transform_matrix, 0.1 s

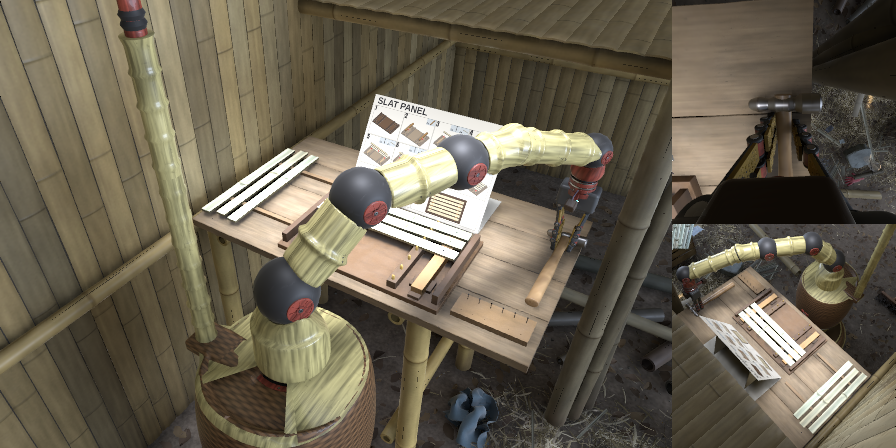R 724 -385 802, -1 1 -100, -1 -100 -1, 24. Base. Camera -522 -485 1713, 66 44 -61, 54 -84 -2
matrix: 1.000 -0.013 -0.013 0.724 -0.013 -1.000 0.011 -0.385 -0.013 -0.011 -1.000 0.802; gripper: 0.024
base: 0.000 0.000 0.000

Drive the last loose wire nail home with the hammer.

matrix: 1.000 -0.020 -0.008 0.721 -0.020 -1.000 0.020 -0.384 -0.008 -0.020 -1.000 0.833; gripper: 0.001
